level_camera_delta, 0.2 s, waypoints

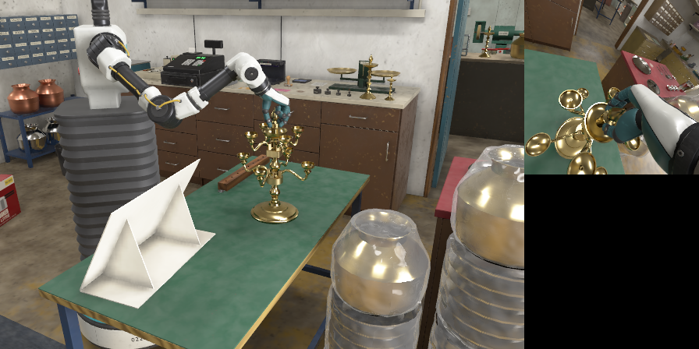R 42 397 1479, -2 100 9, 90 -2 43, 21, tips 15 28 124, 24 64 125, 6 63 125, -10 43 56, -22 42 51. Base. Camera 740, 0 37 93, 100 1 0

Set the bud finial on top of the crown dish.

R500501500500514501485t503516496i498489497m500492497r500500500l500500500 B500500500
